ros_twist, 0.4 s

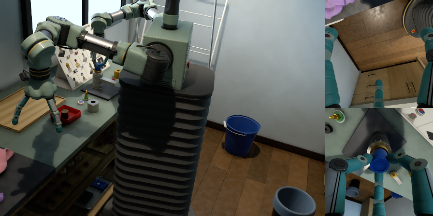R 432 -372 961, 0 0 -100, -13 -99 0, 29, tips 0 -21 146, 20 12 146, -19 11 146. L 348 492 1138, 0 0 -100, 0 -100 0, 142, tips 0 82 147, 71 -41 147, -71 -41 147. Base. Camera -110 1422 1786, 7 -86 -50, -98 -15 11

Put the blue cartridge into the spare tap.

right_twist: {linear: {x: -0.003, y: -0.001, z: -0.012}, angular: {x: 0.00, y: 0.00, z: 0.00}}
right_gripper: {position: 0.014}
right_thumb: {thumb_x: 0.000, thumb_y: 0.000, thumb_z: 0.000}
right_index: {index_x: 0.000, index_y: 0.000, index_z: 0.000}
right_middle: {middle_x: 0.000, middle_y: 0.000, middle_z: 0.000}
left_twist: {linear: {x: 0.000, y: 0.000, z: 0.000}, angular: {x: 0.00, y: 0.00, z: 0.00}}
left_gripper: {position: 0.142}
left_thumb: {thumb_x: 0.000, thumb_y: 0.000, thumb_z: 0.000}
left_index: {index_x: 0.000, index_y: 0.000, index_z: 0.000}
left_middle: {middle_x: 0.000, middle_y: 0.000, middle_z: 0.000}
cmd_vel: {linear: {x: 0.000, y: 0.000}, angular: {z: 0.000}}
